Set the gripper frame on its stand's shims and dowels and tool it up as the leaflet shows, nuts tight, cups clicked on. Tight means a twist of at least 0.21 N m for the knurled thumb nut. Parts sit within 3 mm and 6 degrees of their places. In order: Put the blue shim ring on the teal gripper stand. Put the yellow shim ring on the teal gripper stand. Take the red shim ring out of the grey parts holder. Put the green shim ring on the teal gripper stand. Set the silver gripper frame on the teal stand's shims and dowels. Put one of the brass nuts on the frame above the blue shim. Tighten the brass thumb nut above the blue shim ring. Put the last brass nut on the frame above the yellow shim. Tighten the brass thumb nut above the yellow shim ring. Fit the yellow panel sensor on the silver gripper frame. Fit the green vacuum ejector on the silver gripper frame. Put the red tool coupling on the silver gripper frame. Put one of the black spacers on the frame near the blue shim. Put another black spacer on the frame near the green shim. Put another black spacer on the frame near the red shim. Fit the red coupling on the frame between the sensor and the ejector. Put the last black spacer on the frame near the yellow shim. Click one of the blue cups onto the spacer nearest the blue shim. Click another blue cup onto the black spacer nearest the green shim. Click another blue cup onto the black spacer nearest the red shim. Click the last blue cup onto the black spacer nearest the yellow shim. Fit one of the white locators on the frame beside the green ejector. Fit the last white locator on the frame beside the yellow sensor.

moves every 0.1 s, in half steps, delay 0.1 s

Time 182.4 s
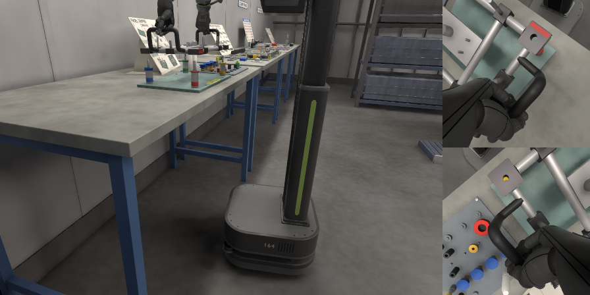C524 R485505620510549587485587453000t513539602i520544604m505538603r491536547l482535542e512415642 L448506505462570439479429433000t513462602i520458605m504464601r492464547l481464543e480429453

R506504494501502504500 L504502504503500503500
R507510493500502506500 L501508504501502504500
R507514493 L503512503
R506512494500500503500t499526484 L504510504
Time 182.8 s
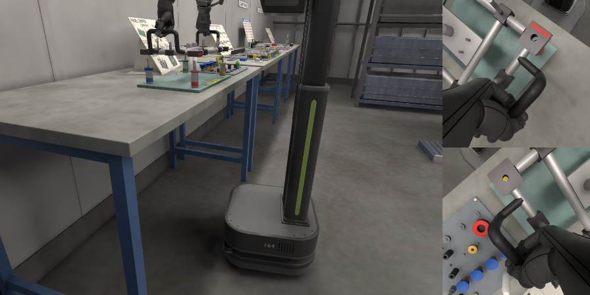C524 R485507620510549587483587453000t513539602i520543604m505538603r491536547l482535542e511416642 L448508505461569439480429432000t513462602i520458605m504464601r492464547l481464543e480430453

R506510494 L506508503
R503508494 L506506503
R503506494 L506504503
R503506494 L506504503
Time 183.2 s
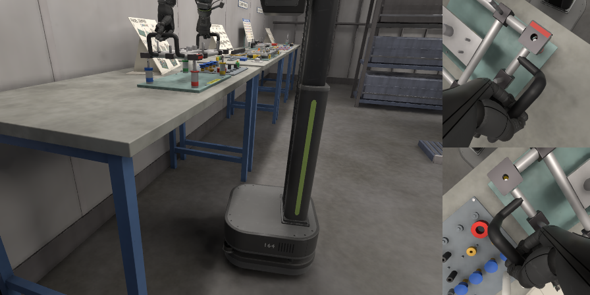C524 R485510620510548587482587454000t513539602i520543604m505538603r491536547l482535542e509418642 L448511505460569439479429433000t513462602i520458605m504464601r492464547l481464543e479432453

R503506494 L506504503
R503506494 L506504503
R503504494 L506504503
R503502494 L506502503
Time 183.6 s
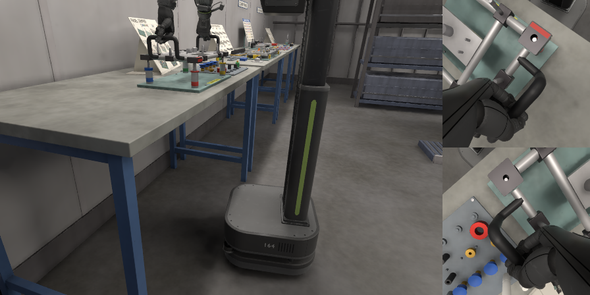C524 R485512620510548587483587454000t513539602i520543604m505538603r491536547l482535542e508420641 L448513505460569439480429433000t513462602i520458605m504464601r492464547l481464543e479433454

Lt500473484i492526483m499509494
hold
hold
R503502494 L507500504
R503514494 L507512504
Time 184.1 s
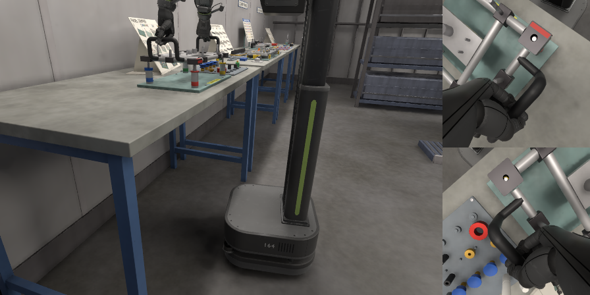C524 R485513620510548587482587454000t513539602i520543604m505538603r491536547l482535542e508420641 L448514505460569439480429433000t513462602i520458605m504464601r492464547l481464543e478433454

R503522494 L506520503
R503524494 L506524503
R503522494 L506522503e493508510
R503518494 L506518503e493508510
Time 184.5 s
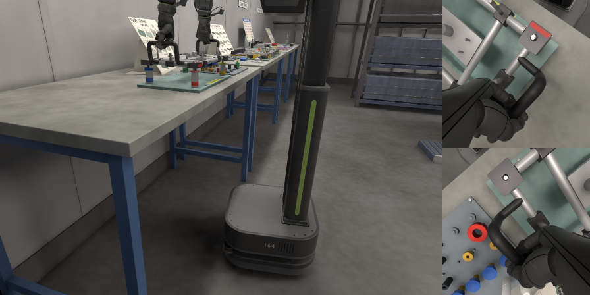C524 R485517620510548587483587454000t513539602i520543604m505538603r491536547l482535542e506423641 L448518505460569439480429433000t513462602i520458605m504464601r492464547l481464543e478436455

R503510494 L506508503e494506509
Le496506507
hold
L506500503
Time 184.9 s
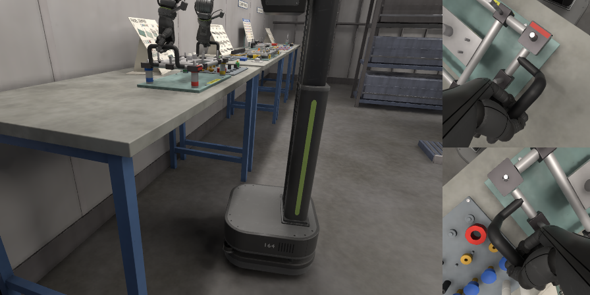C524 R485519619509548587482587454000t513537602i519541604m505536602r491536547l482535542e505425640 L448520505460569440480429432000t513462602i520459604m504465601r492464547l481464543e477437455

Rt499529483i495481489m498487490
R503504497t499523488i496486492m499490493 L504504501t499478489i494519489m499506496
Rt499508497i499495498m500496498 L504504501500500500500t499492497i498507497m500502499
Rt500499500i500501500m500501500 Lt500501500i500499500m500499500
Rt500499500m500502500 Lt500501500i500499500m500498500
Rt500499500i500502500m501502500 Lt499501499i500498499m500497500
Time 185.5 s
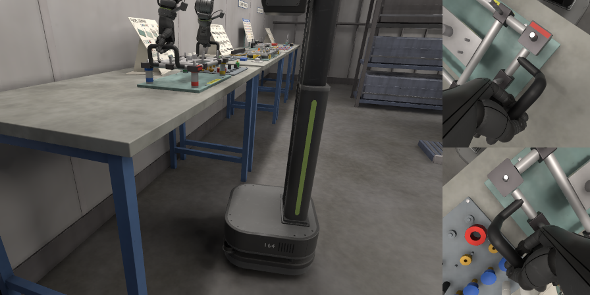C524 R486520619509549587482587453000t513534603i520542604m504536602r491536547l482535542e505425640 L448521505460569440480430432000t514465603i520458605m505465601r492464547l481464543e477437455

Rt500499500i500502500m500503500 Lt499501500i500498500m500496501
Rt499495500i501506500m500509501r500499501l500500501 Lt499506501i501493500m500491502r500501501l500501501
R503500500t499486501i500513501m501518503r500498503l500499503 Lt499516502i501488501m501484503r500502503l500500502
Rt499480501i500516501m501520503r500499505l500498505 Lt498523501i500484500m501481503r500501505l500501503
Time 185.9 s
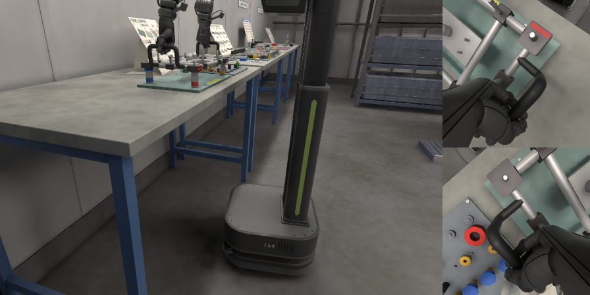C524 R485520619509549587482587453000t513531603i520544604m504540602r492535547l482535543e505425640 L448521505460569440480430432000t514467603i520455605m504462601r492464547l481465543e477437455

Rt500486501i500513501m501516502 Lt499516501i499487501m501483503r500501504l501502505
Rt500495500r500500502 Lt500505500m500489502
Rt500501500r500500503 Lt500498500m500494501r500500502l500501502
Rl501500501 Lr500500502l500500501
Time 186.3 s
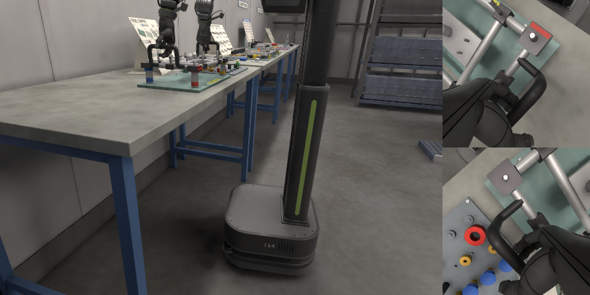C524 R486520619509549587482587453033t512515604i520561605m505561605r492534552l482533547e505425640 L448521506460569440480429432033t512485604i520439606m505440605r492466552l482467548e477437456

Ll500500501
R501498499r500500502l501500501 L503498500m500499500r500500502
R500494492l500500501 L506492506
R500488480l500500501 L511486511l500500501
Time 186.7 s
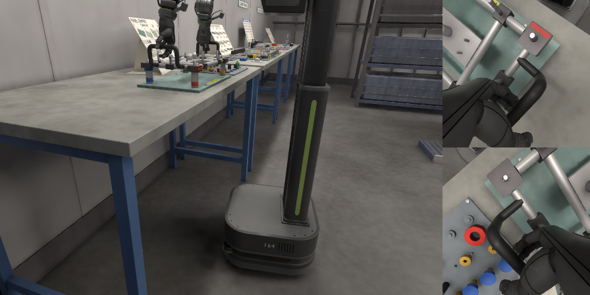C524 R485520619509549587482587453032t512517604i520561605m505561605r492534555l482533549e505425640 L448521506460569440480429432032t512483604i520439606m505439605r492466554l482467549e477437456

R498480465l500500501 L517474523
R498472453e483482469 L523464528
R498468456497502500500 L521460530
R498466467494504500500t500497500i500504500m500503500 L518462524
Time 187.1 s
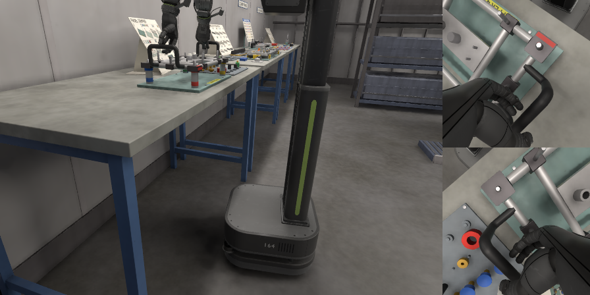C524 R485517613509549587482587453032t512517604i520561605m505561605r492534555l482533550e503424637 L451517510460569440480429432032t512483604i520439606m505438605r492466555l482467550e476435457

R501456487487510501500 L511460511
R504446507480518503500i500503500m500503500 L506452500e510472493
R511442534472524506500 L500442477e521468473
R520448554468528507500 L496434456
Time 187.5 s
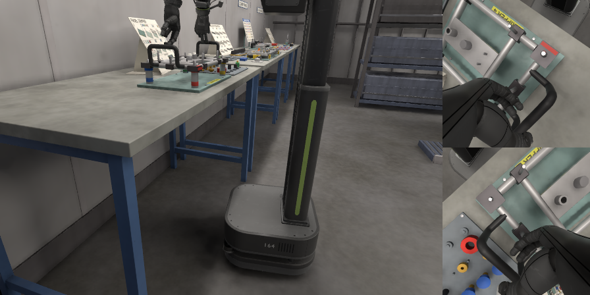C524 R485509611515556582478582448038t512514604i520565605m505564605r492534555l482533550e506420639 L452509511460569440480429432032t512483604i520439606m505438605r492466555l482467550e477432458

R527466569466530509500 L490438428
R530490575466530509500e631552607 L485448404
R531512576466530511500e633590598 L480466384
R531526576468530513500e639608584 L478482377
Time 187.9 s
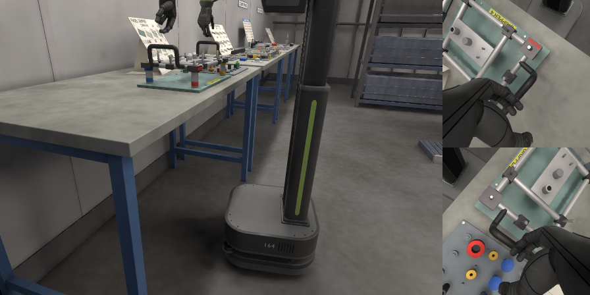C524 R490505624525575562462566435038t512514604i520565605m505565605r492534555l482533550e532426662 L450499496460570440480430432032t512483604i520439606m505438605r492466555l482467550e488428442

R530538575469530514500e637610563 L481500383
R530546572470530516500e629600541 L484514394
R529552568472530517500e620584524 L487524414
R527558564472530520500 L488532435
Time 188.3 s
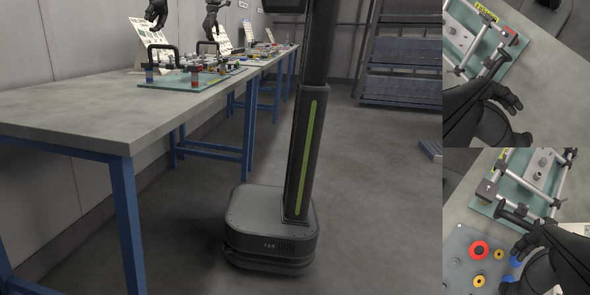C524 R495513636527587541444549433038t512514604i520565605m505565605r492534555l482533550e556444671 L446500477460570440479430432032t512483604i520439606m505438605r492466555l482467550e498433431

R527562558473528521500 L494532460
R523566554473530524500e588536497 L499526479
R523570548473530524500e571522494
R520574542475530526500e551510494
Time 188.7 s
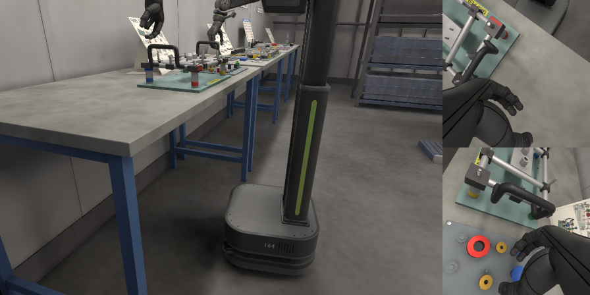C524 R498523644521595523429532437038t512514604i520565605m505565605r492534555l482533550e569451670 L445505472460569440480429432032t512483604i520439606m505438605r492466555l482467550e500435429

R519578535476528527500e537502494
R516578527479528527500e520500497
R513572518480526526500e504498501
R509562511486524523500e493500501
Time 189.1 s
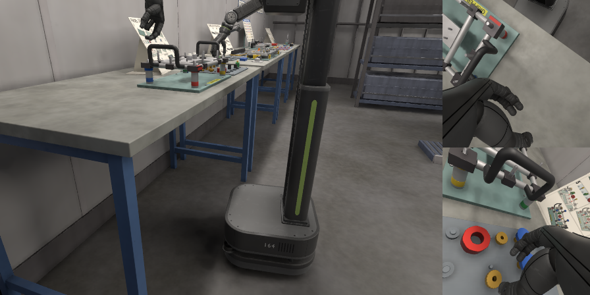C524 R500537649509599506416511447038t512514604i520565605m505565605r492534555l482533550e577452669 L445505472460569440480429432032t512483604i520439606m505438605r492466555l482467550e500435429

R506546506490516516500e486500503
R503528503496510510500 L501500499
R503514500
L501500499
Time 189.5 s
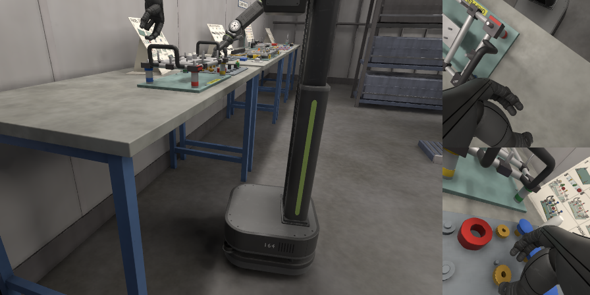C524 R501545650501600500411501455038t512514604i520565605m505565605r492534555l482533550e575452670 L445505472460569440480429432032t512483604i520439606m505438605r492466555l482467550e500435429

hold
hold
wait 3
R501498496
hold
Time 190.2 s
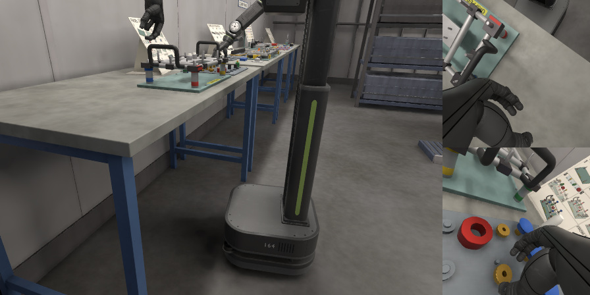C524 R501545650500600500411500455038t512514604i520565605m505565605r492534555l482533550e575452670 L445505472460569440480429432032t512483604i520439606m505438605r492466555l482467550e500435429

hold
hold
hold
R500506503
R499512504
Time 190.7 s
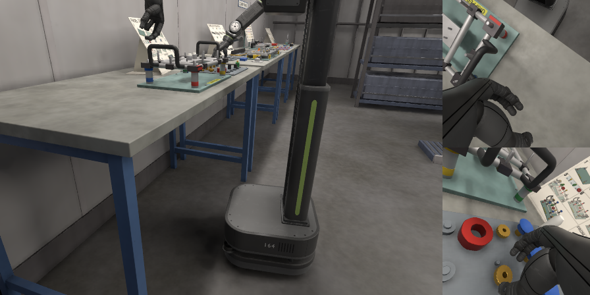C524 R501545650500600500411500455038t512514604i520565605m505565605r492534555l482533550e575452670 L445505472460569440480429432032t512483604i520439606m505438605r492466555l482467550e500435429

R499520504
R499524504
R500524503
R501522501t500503500i500497500m500497500
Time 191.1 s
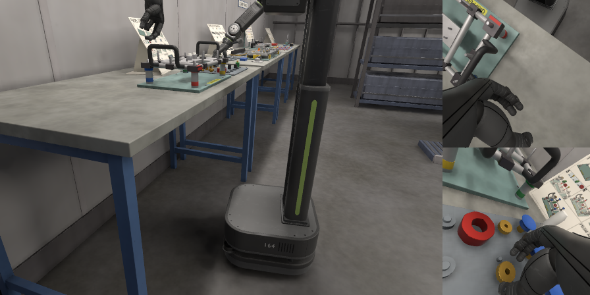C524 R500549651500600500411500455038t512514604i520565605m505565605r492534555l482533550e572452670 L445505472460569440480429432032t512483604i520439606m505438605r492466555l482467550e500435429

R503514500t500506500i500495500m500495500
R501508499
R501504499t500504500i500495500m500495500
Rt500504500i500495500m500495500
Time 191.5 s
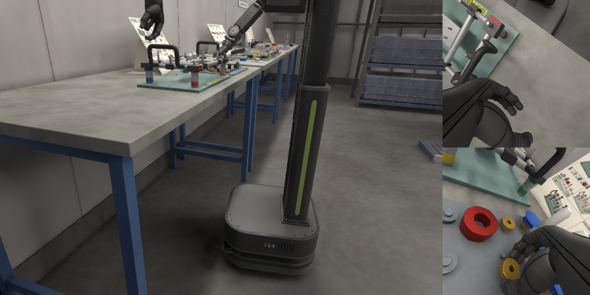C524 R500551651500600500411500455029t512519604i520560605m505560605r492534555l482533550e569453670 L445505472460569440480429432032t512483604i520439606m505438605r492466555l482467550e500435429

Ri500495500m500495500
Rt500499500i499500500m500498500
Rt501510498i499495499m500496499r500500499
Rt502521493i498490497m500491496r500500497l500500498
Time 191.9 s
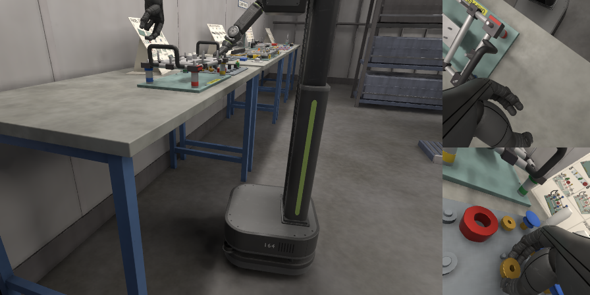C524 R500552651500600500411500455026t512519605i520558606m505557605r492534555l482533550e569453670 L445505472460569440480429432032t512483604i520439606m505438605r492466555l482467550e500435429

Rt503530489i498485495m499487494l501500498
Rt503528489
R503498500i498484495m499486495r500500498l501501498
Rm500487495r500500498
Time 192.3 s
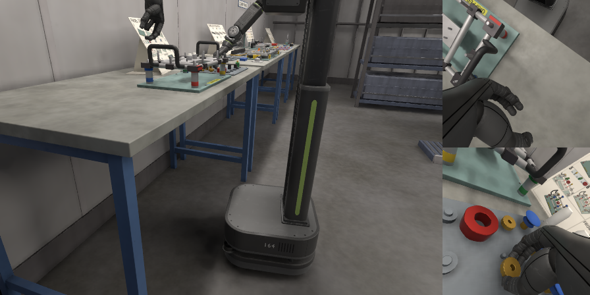C524 R500552651500600500411500455022t512522604i519557605m504556605r492534553l483533548e569453670 L445505472460569440480429432032t512483604i520439606m505438605r492466555l482467550e500435429

Rr500500498l500500498
Rt503527489i499484495r500500498l500500498
hold
Rr500500498l500500498
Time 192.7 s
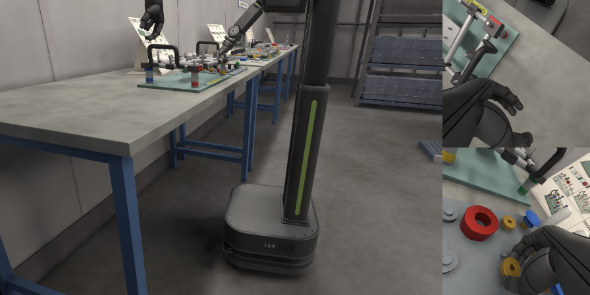C524 R500552651500600500411500455022t512522604i520557605m505556605r492534550l482533545e569453670 L445505472460569440480429432032t512483604i520439606m505438605r492466555l482467550e500435429

R501494499
R501484499
R500466497r500501499l500501499
R501446496500498500500
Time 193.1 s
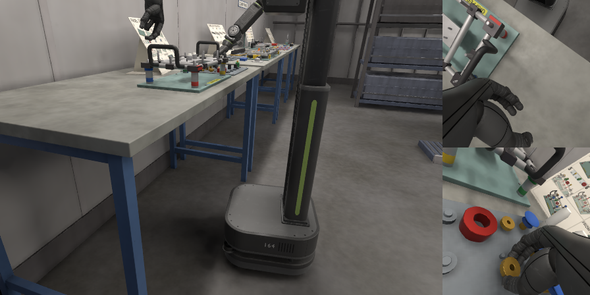C524 R500550651500600500411500455021t512522604i521557605m505556605r492534548l482533544e571452670 L445505472460569440480429432032t512483604i520439606m505438605r492466555l482467550e500435429

R497424492
R493404482499498501500
R484392468499496501500r499501499l500501500
R476386453500496500500
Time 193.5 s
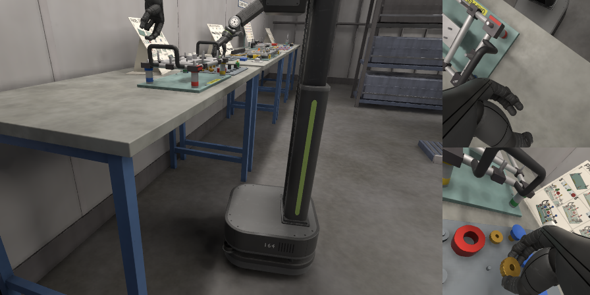C524 R499537649500600500411500454021t512522604i521557605m505556605r492535548l482534543e578451669 L445505472460569440480429432032t512483604i520439606m505438605r492466555l482467550e500435429

R466390438500496500500
R457398424500496500500
R452412413
R447422405500496500500
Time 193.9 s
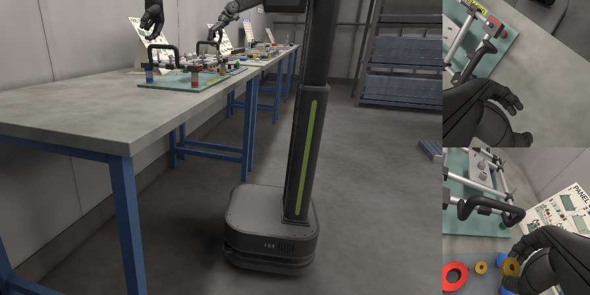C524 R492517637500600500413500452021t512522604i521557605m505556605r491536547l482535543e579449669 L445505472460569440480429432032t512483604i520439606m505438605r492466555l482467550e500435429

R443434398500496500500
R442442394499496501500
R440452390499496501500
R440460387497496500500
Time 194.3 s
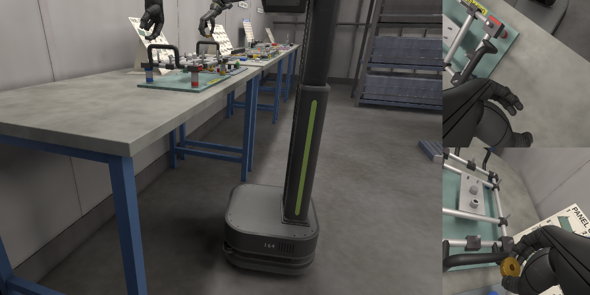C524 R481506619500600501414500450021t512522604i521557605m505556605r491536547l482535543e563449671 L445505472460569440480429432032t512483604i520439606m505438605r492466555l482467550e500435429

R437468384500496500500
R434474384499496501500
R436480383499496501500
R436484383499496501500
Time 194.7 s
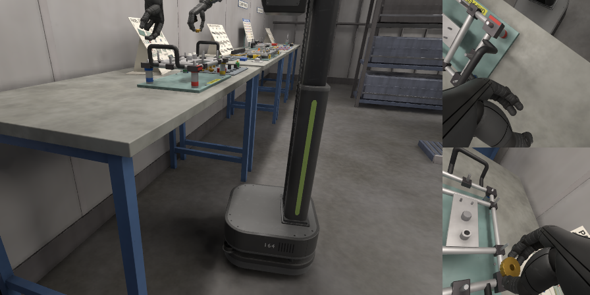C524 R470501599500600500415501448021t512522604i521557605m505556605r491536547l482535543e539449667 L445505472460569440480429432032t512483604i520439606m505438605r492466555l482467550e500435429

R436490383499496501500e367496441
R436496383499496501500
R436502383499496501500
R437506384500496503500
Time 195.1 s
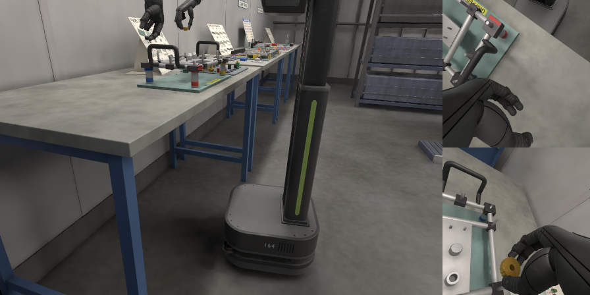C524 R458501578501600500416501446021t512522604i521557605m505556605r491536547l482535543e516449656 L445505472460569440480429432032t512483604i520439606m505438605r492466555l482467550e500435429

R436512386500496503500
R436516386500496503500e409512401
R437522387499496501500e419514397
R436528389499496501500e429520393
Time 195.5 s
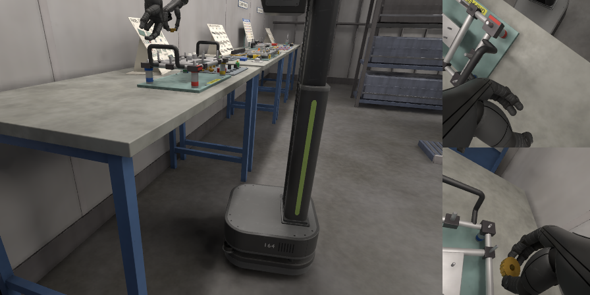C524 R448503560501600500417501444021t512522604i521557605m505556605r491536547l482535543e503450643 L445505472460569440480429432032t512483604i520439606m505438605r492466555l482467550e500435429

R439536391499496501500e437526387
R439544394500496503500e449530387
R444552403500496503500e460534390
R452558415
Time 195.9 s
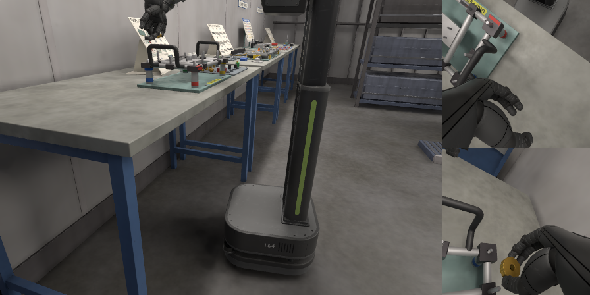C524 R436510539501600500419501441021t512522604i521557605m505556605r491536547l482535543e490455619 L445505472460569440480429432032t512483604i520439606m505438605r492466555l482467550e500435429

R463560435500498503500
R476558459500498503500
R486550480
R494536494
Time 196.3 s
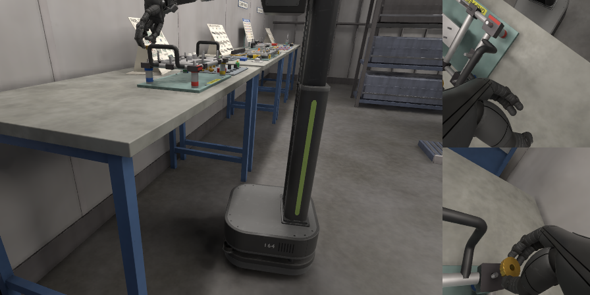C524 R431520529501600501420501440021t512522604i521557605m505556605r491536547l482535543e487462606 L445505472460569440480429432032t512483604i520439606m505438605r492466555l482467550e500435429

R499522501
R501510504499498501500
hold
R501500504499500501500
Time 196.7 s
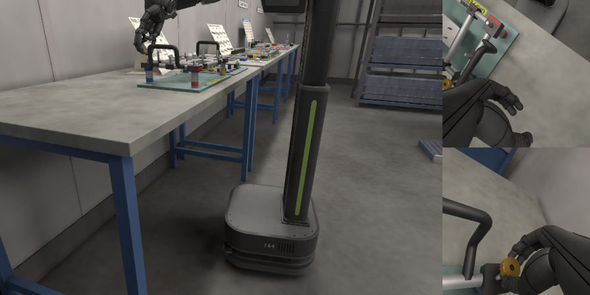C524 R430523529500600500420500440021t512522604i521557605m505556605r491536547l482535543e488463605 L445505472460569440480429432032t512483604i520439606m505438605r492466555l482467550e500435429

hold
hold
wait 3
R504496504
hold
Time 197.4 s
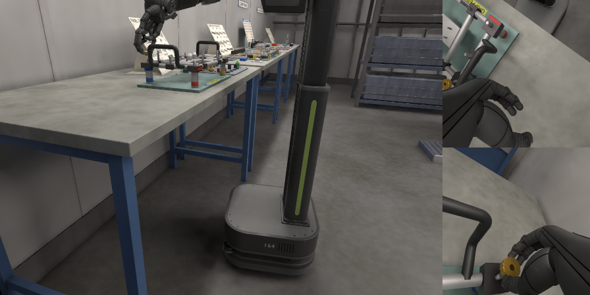C524 R430523529500600500420500440021t512522604i521557605m505556605r491536547l482535543e488464606 L445505472460569440480429432032t512483604i520439606m505438605r492466555l482467550e500435429

hold
hold
R503504503
R504510504501500501500t504527490i497483494
R506516506
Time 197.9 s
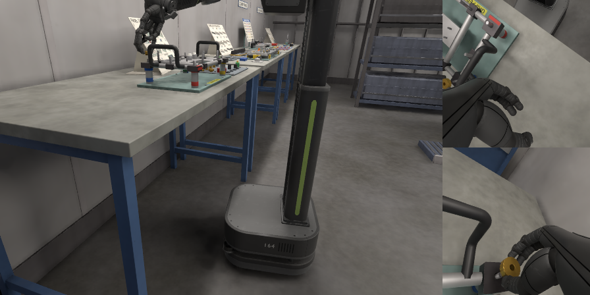C524 R430524529500600500420500440021t512522604i521557605m505556605r491536547l482535543e488464606 L445505472460569440480429432032t512483604i520439606m505438605r492466555l482467550e500435429

R507516504
R504514504
R503514503
R503514503
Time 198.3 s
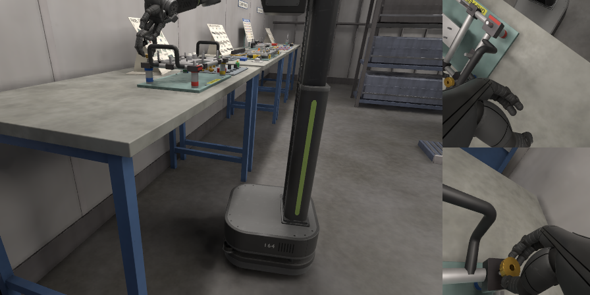C524 R430526530499600501420500440022t513522604i520557605m505555605r491536547l482535543e488465606 L445505472460569440480429432032t512483604i520439606m505438605r492466555l482467550e500435429

R504514501
hold
hold
R504500501
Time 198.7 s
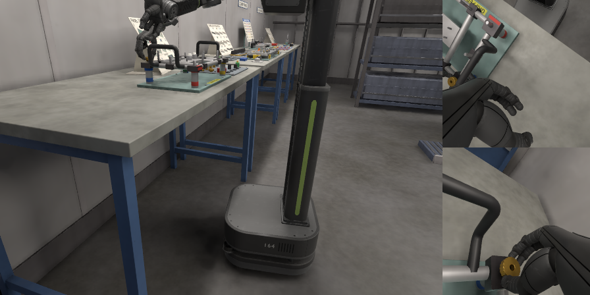C524 R430529530499600500420500440022t513522604i520557605m505556605r491536547l482535543e488467606 L445505472460569440480429432032t512483604i520439606m505438605r492466555l482467550e500435429

hold
hold
R503500503500526500500t504532486i498481493m499485493
R503500503500552500500t505538481i497478491m499481491e499504482
R503500503500580500500t505539480i497477491m499481490
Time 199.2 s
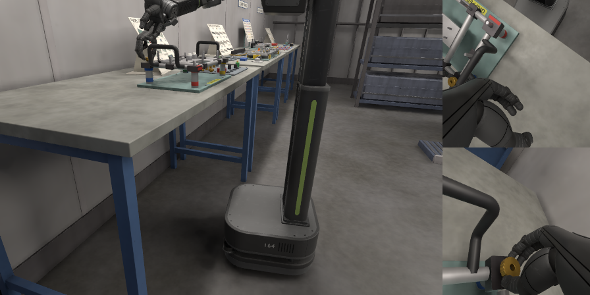C524 R430529530500600501416500446021t512522604i521557605m504555605r491536547l482535543e488467606 L445505472460569440480429432032t512483604i520439606m505438605r492466555l482467550e500435429

R503500503501598501500
R501500501500606503500m502484492
R501498501500608503500t508538480i493477490e500514412
R501500499501602501500i492476489e501494408
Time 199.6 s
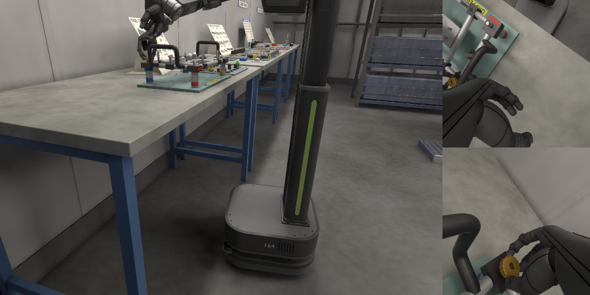C524 R431529530500600501400500508015t507525603i523556605m501550603r491536547l482535543e488470595 L445505472460569440480429432032t512483604i520439606m505438605r492466555l482467550e500435429

R501500499501592501500t509529488i495481493m503490496e495460402
R501498496501562501500t504510498i505490498m501499500e497456426
R500494494t502497500i508500500m499504501
R499494493500510500500t503495501i504501500m497506501
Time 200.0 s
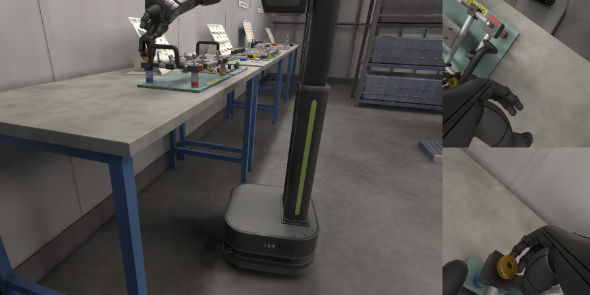C524 R431529531500600501412499547010t504528602i520555605m503546602r491536547l482535543e488466584 L445505472460569440480429432032t512483604i520439606m505438605r492466555l482467550e500435429

R500496494t504495501i503502500m498505501
Rt504496501i502502500m498504501
Rt506494501i501506500m500508501r500500501l500500501
Rt507491501i498507500m502513501r500499504l500499503
